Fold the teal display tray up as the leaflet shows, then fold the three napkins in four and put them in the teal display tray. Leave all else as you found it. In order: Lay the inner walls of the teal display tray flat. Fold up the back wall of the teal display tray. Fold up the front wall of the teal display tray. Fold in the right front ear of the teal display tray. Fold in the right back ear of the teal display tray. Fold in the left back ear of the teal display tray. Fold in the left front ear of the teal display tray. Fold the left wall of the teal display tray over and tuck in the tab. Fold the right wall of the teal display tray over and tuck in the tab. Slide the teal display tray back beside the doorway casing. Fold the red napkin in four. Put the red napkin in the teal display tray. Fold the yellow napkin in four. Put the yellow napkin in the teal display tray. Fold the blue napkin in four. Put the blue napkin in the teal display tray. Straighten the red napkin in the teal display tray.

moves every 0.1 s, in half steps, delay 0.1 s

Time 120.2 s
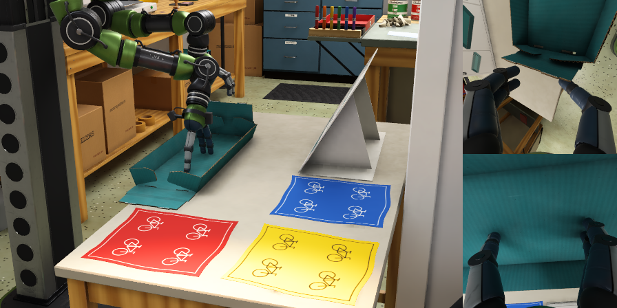C520 R473655672500600500532500595126t500425646i512574647m488574647e399566679 L487630742549586483419552528062t500540645i512460646m488460647e396571783

Rm500496501 L487496462
L489498475500500502500t500501500
hold
hold
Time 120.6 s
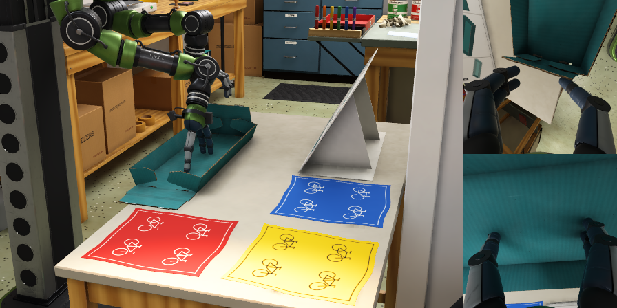C520 R473655672500600500532500595126t500425646i512574647m488574647e399566679 L485629737548586484418550528063t500540646i512460646m488460647e398571783

hold
L499500496500494502500
Rt500504502m500497501 L501500494501488506500t500501500
L503500493501482508500
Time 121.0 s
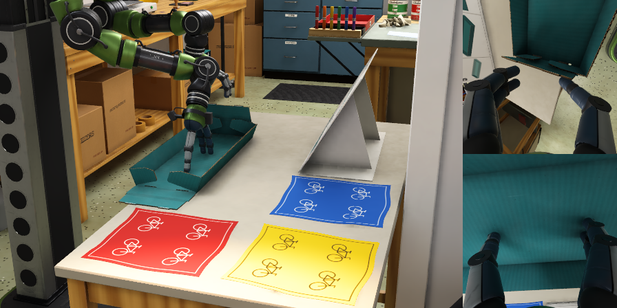C520 R473655672500600500532500595126t500425646i512574647m488574647e399566679 L485629736547587486417549526063t500540645i512460646m488460647e399571783

L505502493501478508500
L505502495501476508500
L505504495502474510500
L508504497502472512500
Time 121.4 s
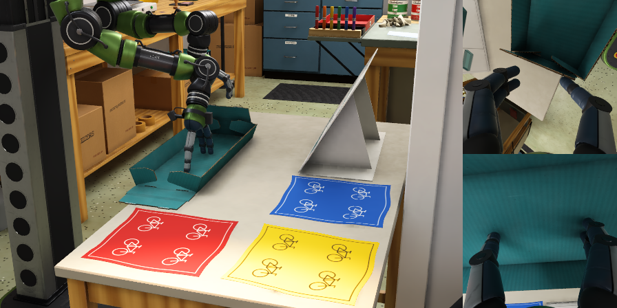C520 R473655672500600500532500595126t500425646i512574647m488574646e399566679 L486630736544589492412545517064t500541646i512460646m488460647e402571781

L508504497500470512500
L508504499500468512500
L510504498500466512500
Rt500505501 L510504500499464514500
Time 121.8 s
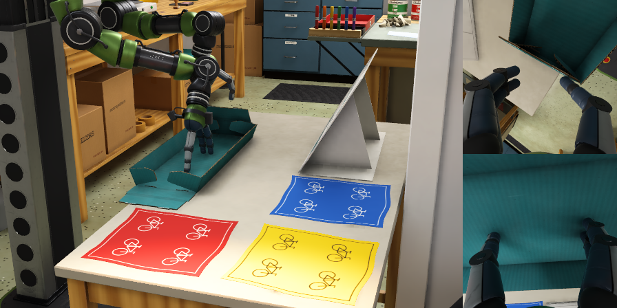C520 R473655672500600500532500595126t500425646i512574647m488574646e399566679 L487630736538592500408538501064t500541645i512460646m488460647e406571778

L510506500499464514500
L508506501497464515500
L508506501497462517500
L509506503495462517500
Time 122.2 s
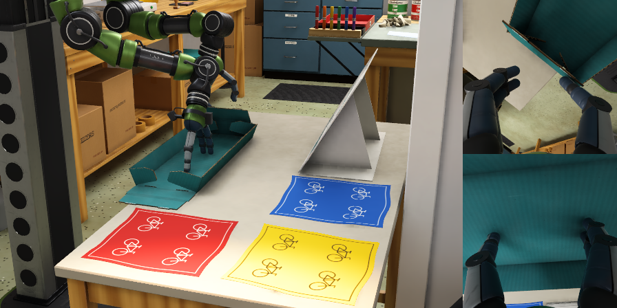C520 R473655672500600501532499595126t500425645i512574646m488574646e399566679 L488632736528596507407529478063t500541645i512460646m488460647e413571775

Rt500505502 L511506502495462517500
Ri500497502 L509508504493460518500
L507510503491460516500
Rt500505503 L505510505491460516500t500502500
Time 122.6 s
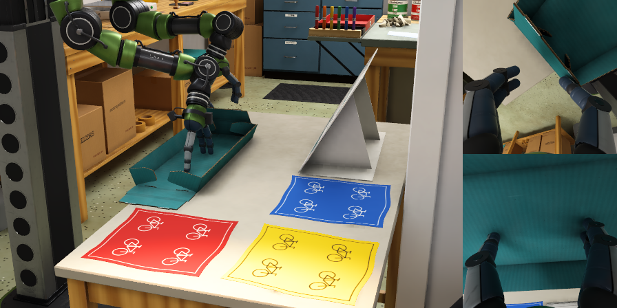C520 R473655672500600501532499595126t500425645i512574647m488574646e399566679 L490633737517598508411519459062t500540645i512460646m488460647e416570774

Ri500497501 L505508503489460516500
L507508503489460516500
L505508503488460514500
Rm500498502 L503508504486462515500t500503500
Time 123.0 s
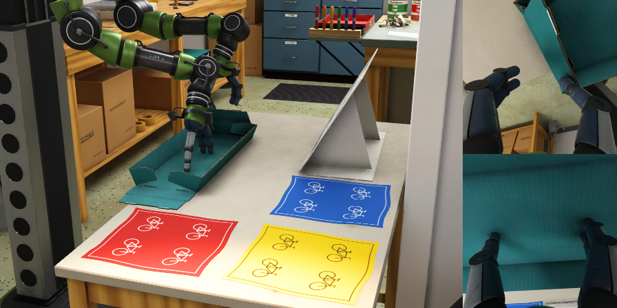C520 R473655672500600500532500595126t500425646i512574647m488574646e399566679 L490634738506600505421507439062t500540645i512460646m488460647e420570774

L501510504486462513500
L501510504486464513500t500504500
L500510502486464513500
L498510502484466511500
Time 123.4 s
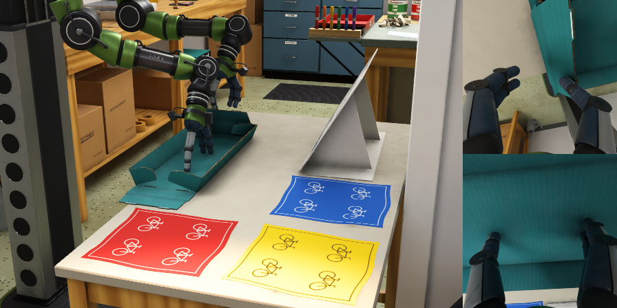C520 R473655672500600500532500595126t500425646i512574647m488574647e399566679 L491636739496600496438494421063t500540645i512460646m488460647e421570775

Rt500504501m500497500 L498508502483466509500
L496510501485466509500t500504500
Ri500498500 L494510501485468509500
L494510501485468507500t500504501
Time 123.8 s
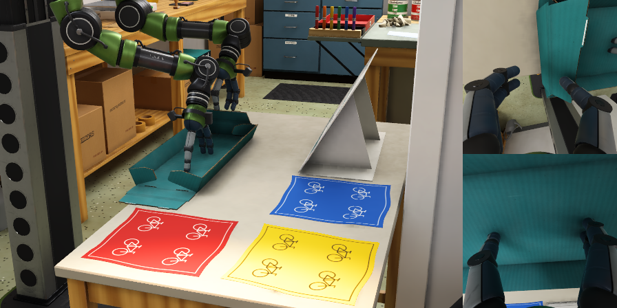C520 R473655672500600500532499595126t500425645i512574647m488574646e399566679 L490637739492599485456483412063t500541645i512460646m488460647e419570777

Rm500498501 L492508501485470505500
L494506499
hold
L497502496500496500500
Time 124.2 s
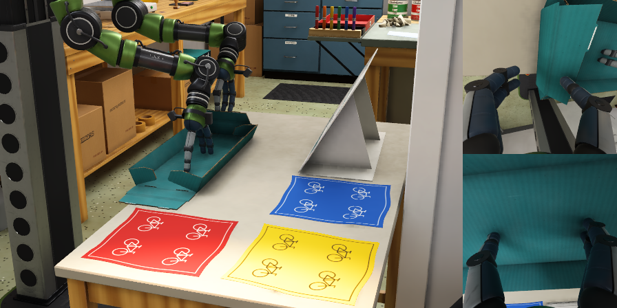C520 R473655672500600500532500595126t500425645i512574646m488574646e399566679 L489638739492597477468476409064t500542646i512460646m488460647e416570778

Ri500498501 L500502498500498500500
hold
Ri500497502 Lt500502500
Rt500504502m500497501
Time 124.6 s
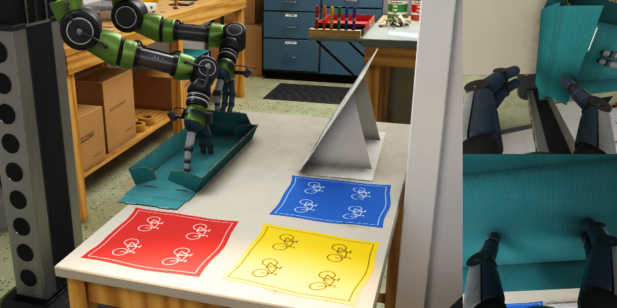C520 R473655672500600500532500595126t500425645i512574646m488574646e399566679 L489638739492597477469475408064t500542646i512460646m488460647e416570778

L497504494498500500500
L496508491494500501500
L496512491490500502500
L497514492490500502500t500502500
L497514494491500504500
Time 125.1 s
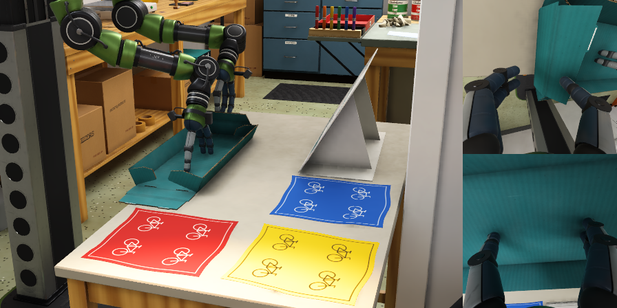C520 R473655672500600500532500595126t500425645i512574647m488574646e399566679 L489639738491596474469472409064t500541646i512460646m488460647e416570778

L495514495491500504500
L495514495491500504500
L497514496492500503500
Rt500505502 L497514496494500501500
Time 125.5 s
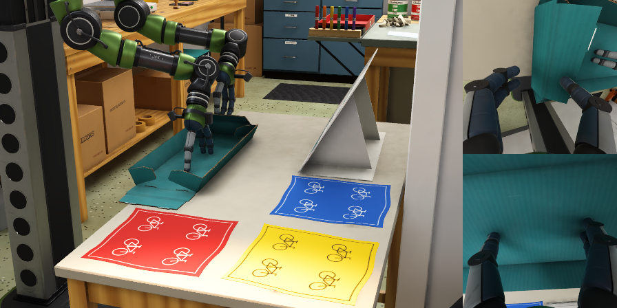C520 R473655672500600500532500595126t500425645i512574647m488574646e399566679 L489641738489594467469465411064t500542646i512460646m488460647e418570778

L498514498494500501500t500501500
L500512500494500501500
L500510500494500503500t500499500
L500508500
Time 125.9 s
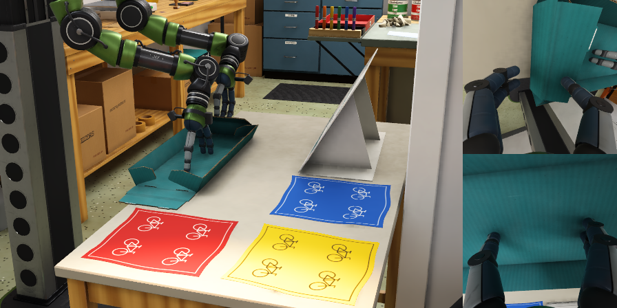C520 R473655672500600500532500595126t500425646i512574647m488574646e399566679 L489642737487592463470461413066t500544645i512460646m488460647e420570778

Ri500498500 Lt500498500
Lt500497500
Rm500498502 Lt500496500
hold
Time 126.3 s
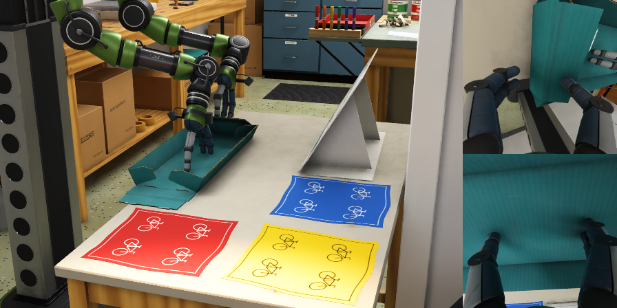C520 R473655672500600500532500595126t500425646i512574646m488574646e399566679 L489643737486591461470459414066t500544645i512460646m488460647e421570778

Ri500497501 Lt500496500
Rt500504502 L498506500500500500500t500496500
Rm500497501 L498508502498500500500
L499512504496500501500
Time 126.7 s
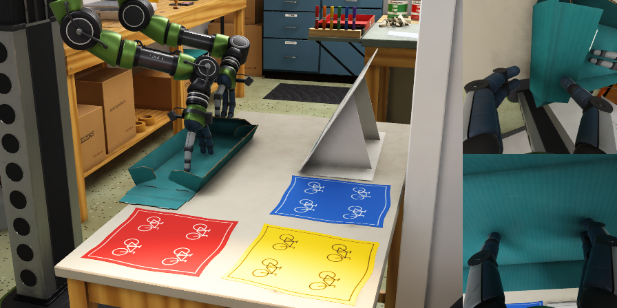C520 R473655672500600500532500595126t500425646i512574646m488574647e399566679 L489643737486591461471458414064t500542645i512460646m488460647e421570778

Ri500498502 L499512506496500501500
L499512506496500501500
Rm500497500 L499510508496500501500
L499510508496500503500t500496501
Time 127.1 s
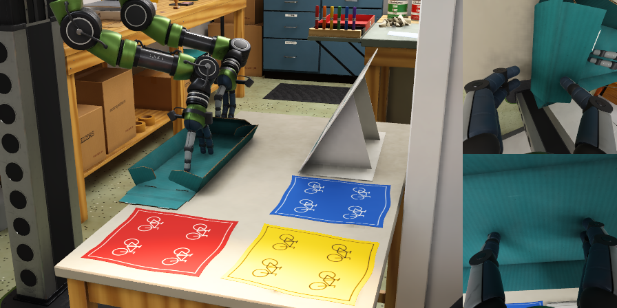C520 R473655672500600500532500595126t500425646i512574647m488574647e399566679 L489644738486589457471455416064t500542645i512460646m488460647e423569779

L499510508
Rt500504501
Ri500498500m500498501 L498506502500500500500
hold
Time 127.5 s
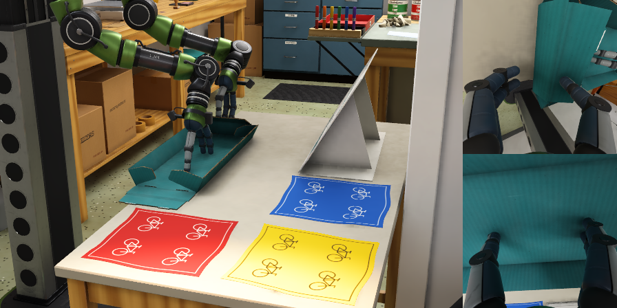C520 R473655672500600500532500595126t500425646i512574647m488574646e399566679 L490645740485588455472452417064t500541646i512460646m488460647e425569779

hold
hold
hold
L496496489
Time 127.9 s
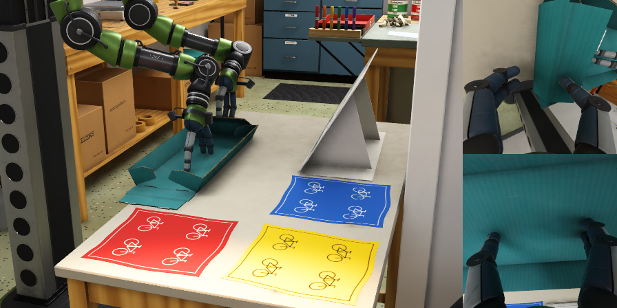C520 R473655672500600500532500595126t500425645i512574646m488574646e399566679 L490645740484588454472452417063t500541646i512460646m488460647e425569779

L494488479t500497499
L493484473
Rt500504502 L495484470t500502500
Ri500498501 L495486470t500504500
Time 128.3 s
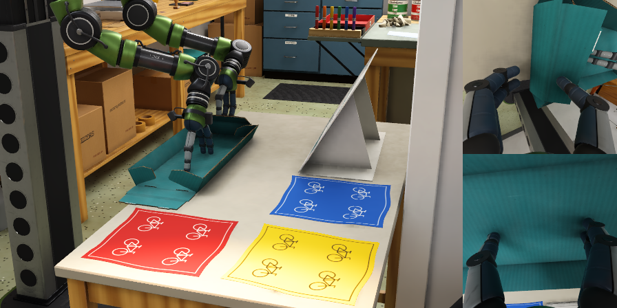C520 R473655672500600500532500595126t500425645i512574646m488574646e399566679 L489643737485588455472452417058t500535645i512460646m488460647e423569779

L497486470t500506501
Rm500497502 L497488472t500506501
L496490476t500506501
L497494482t500505500
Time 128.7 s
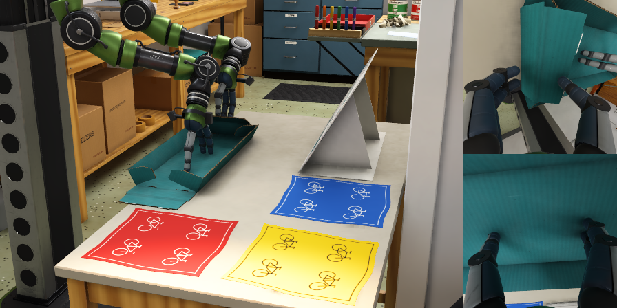C520 R473655672500600500532500595126t500425645i512574646m488574646e399566679 L489641733485588455472453417061t500539645i512460646m488460647e422569778

L496498487t500504500
L496502491t500503500
Rm500497501 L497502492t500499500
L499504496t500498500
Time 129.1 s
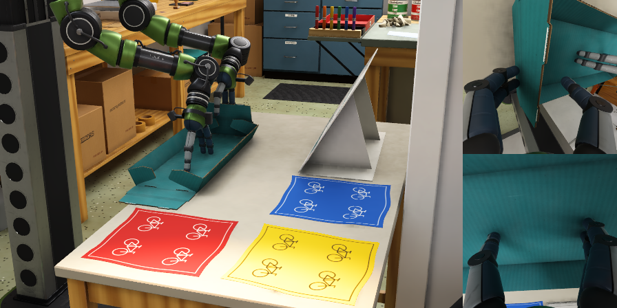C520 R473655672500600500532500595126t500425646i512574646m488574647e399566679 L489641730485588455472453417067t500544646i512460646m488460647e422570777

L500504498
L500506502m500501500
L501506504
L501506506
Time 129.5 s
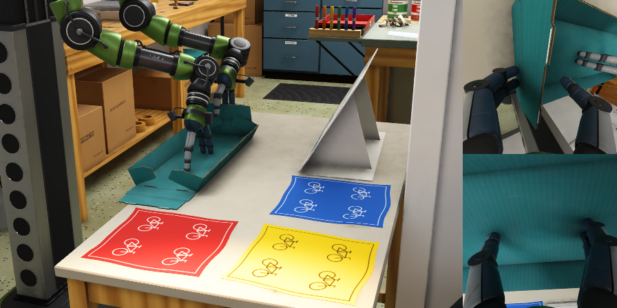C520 R473655672500600500532500595126t500425646i512574646m488574647e399566679 L489641730485588455472453417065t500542646i512460646m488459647e422569778

L501506506
L501508506
L501508506
Ri500498502 L501508506i500501500
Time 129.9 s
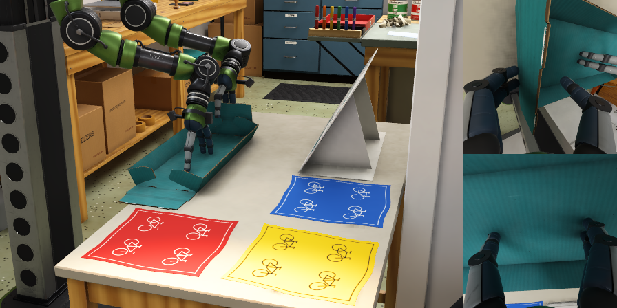C520 R473655672500600500532500595126t500425646i512574646m488574647e399566679 L489643732485588455472453417065t500542646i512460646m488459647e423569778

L501506506m500502500
Rm500497500 Lm500501500
Ri500498501 L500502500
hold
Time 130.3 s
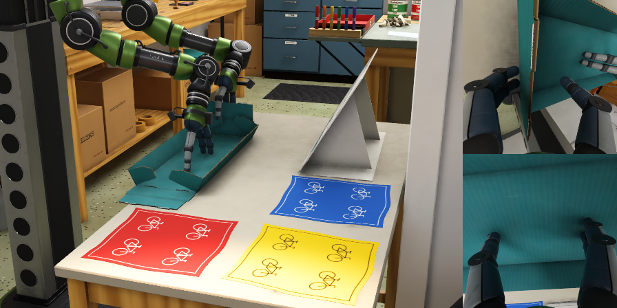C520 R473655672500600501532499595126t500425646i512574647m488574647e399566679 L489644733485588455472453417064t500542646i512460646m488460647e424569778

Ri500498500
hold
hold
Rm500499501 L498492502
L499484506
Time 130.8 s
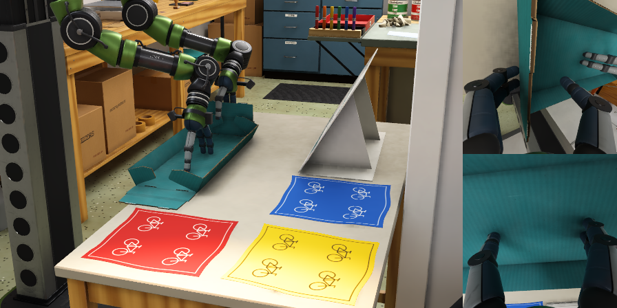C520 R473655672500600500532500595126t500425646i512574647m488573646e399566679 L490644733485588455472453417064t500542646i512460646m488460647e424569778

L500470510
L502460514498500500500
Rm500499501 L506456523
Ri500497500 L510458531496500501500
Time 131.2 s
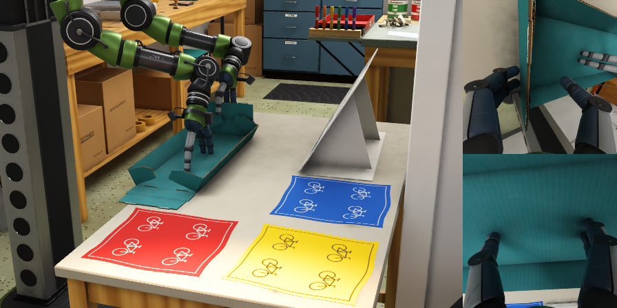C520 R473655672500600500532500595126t500425646i512574647m488574646e399566679 L490640734485588455472453417064t500542646i512460646m488460647e422569778

L513466540
L514474546496500503500
L517482550
Ri500498501 L517490552496500503500
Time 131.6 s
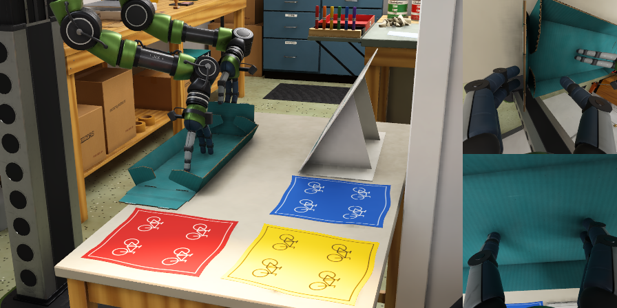C520 R473655672500600500532500595126t500425646i512574646m488574647e399566679 L492633740485587453472451418064t500542646i512460646m488460647e423569779

L517496552
Ri500498502 L517500552498502500500
L517504552498502500500
L517506552
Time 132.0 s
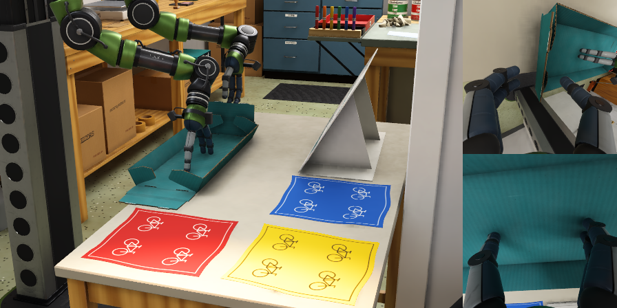C520 R473655672500600500532500595126t500425646i512574646m488574647e399566679 L495632751483586451472449419064t500542646i512460646m488460647e428568782

Rt500503501 L517512548498500500500
L514522542498500500500
Ri500498501 L510534531
L506542519
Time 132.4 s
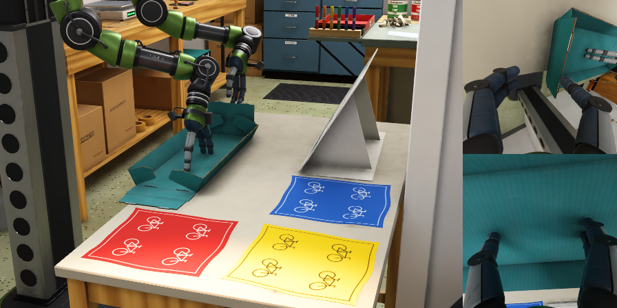C520 R473655672500600500532499595126t500425645i512574647m488574647e399566679 L498635758483585450472447420064t500542646i512460646m488460647e433567785

L502540510
L501530506
L498516502
hold
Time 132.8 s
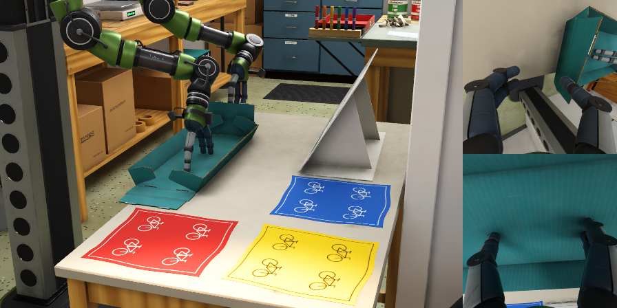C520 R473655672500600501532499595126t500425645i512574647m488574647e399566679 L499642761483585450472447420064t500542646i512460646m488460647e438565787

hold
Ri500499500
Rt500503502m500499500
R496508499t500506501i500495500m500496500
R494500499t500513500i500488500m500488500
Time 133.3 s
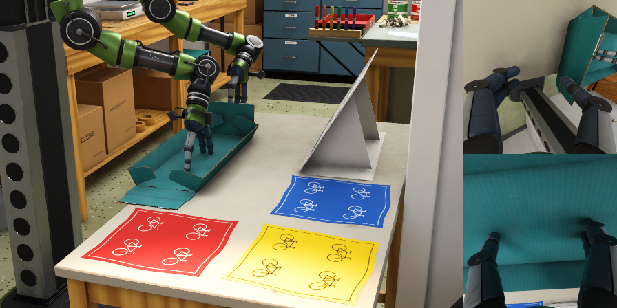C520 R473655672500600500532499595126t500425645i512574647m488573647e399566679 L499642761483585450472447420064t500542646i512460646m488460647e438565787

R494490499t500512500i500488500m500488500
R496472499500496500500t500513500i500487500m500487500
R498456500498492498500t500512500i500488500m500488500
R503458504496480499500t500512500i500489500m500489500
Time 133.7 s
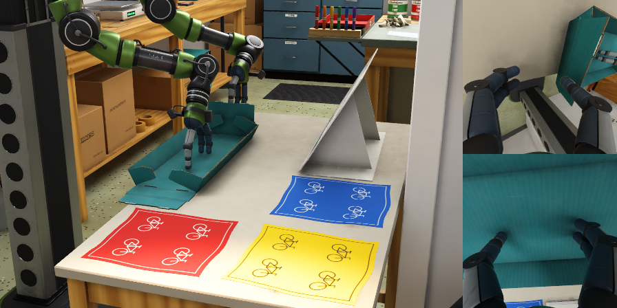C520 R473652672500600500531500595105t500438645i512560646m488560647e398567678 L499642761483585450472447420064t500542646i512460646m488460647e438565787

R507470505494468499500t500513501i500490501m500490501
R509484506494460499500t500502500i500497500m500497500 L498500500
R509488506494458499500t500507500i500494500m500494500
R511488506494460499500t500499500i500500499m500500499
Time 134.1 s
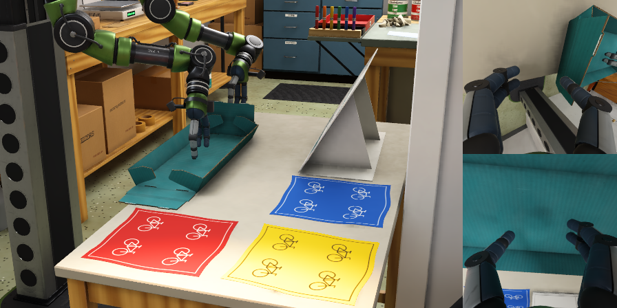C520 R474647673501600497514503599084t500449646i512551647m488551647e394568679 L499642761483585450472447420064t500542646i512460646m488460647e438565787

R511488506491460497500t500499500i500501500
R509490506491458497500i500502500m500502500
R509490506491458497500
R509490506493458497500
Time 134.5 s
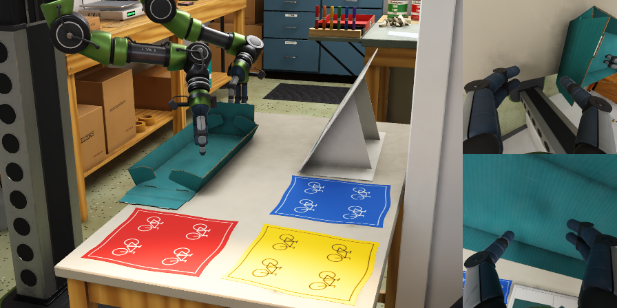C520 R477645674503600492486508599085t500449646i512550647m488551646e390569679 L499642761483585450472447420064t500542646i512460646m488460647e438565787

R509490506493458497500
R509490506494458499500
R511490506494460499500
R512490508493460497500
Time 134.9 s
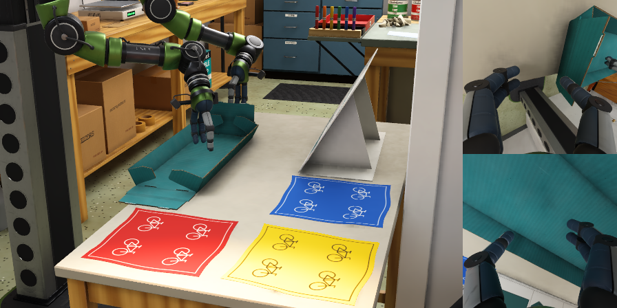C520 R478644675506599490465511593085t500449646i512550647m488551647e387569679 L499642761483585450472447420064t500542646i512460646m488460647e438565787

R509490506493458497500
R509488506493458497500
R509488504493458497500
R513494506493460495500
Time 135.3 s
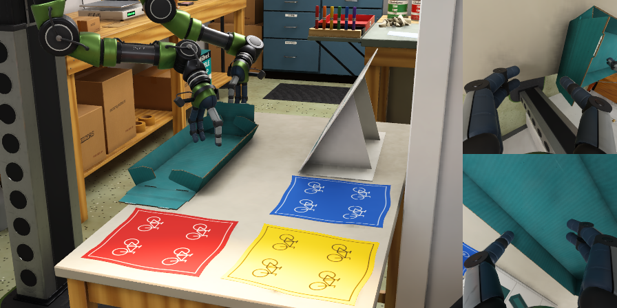C520 R481642677510599488441516579085t500449646i512550647m488551647e383570678 L499642761483585450472447420064t500542646i512460646m488460647e438565787

R517500505493458495500
R521502504495458493500
R523502504497458492500
R523502504497460492500
